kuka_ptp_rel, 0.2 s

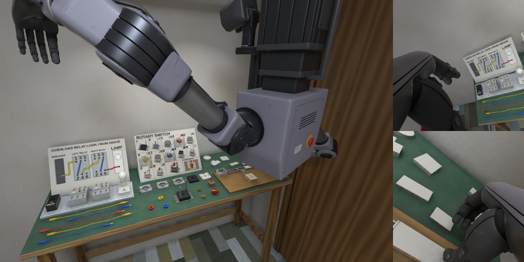R joints -28 45 113 11 -50 49, 370 -475 63, 2 -1 -100, 94 -34 2, 39, tips 15 20 124, 23 74 125, 5 74 126, -11 40 66, -27 38 59. L joints 12 129 59 -45 86 156, 371 565 739, 0 0 -100, -100 0 0, 96, tips 15 12 123, 26 -105 124, 5 -106 125, -16 -106 122, -40 -102 103. Torso joints 697. Base. Camera -294 642 746, 70 -62 -35, -66 -75 1

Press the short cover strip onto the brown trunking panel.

R: PTP_REL {A1 6.12, A2 -3.95, A3 -2.38, A4 1.18, A5 -3.92, A6 -4.93}
R: GRIP(39.4)
L: PTP_REL {A1 -0.09, A2 0.06, A3 -0.16, A4 0.06, A5 0.04, A6 -0.12}
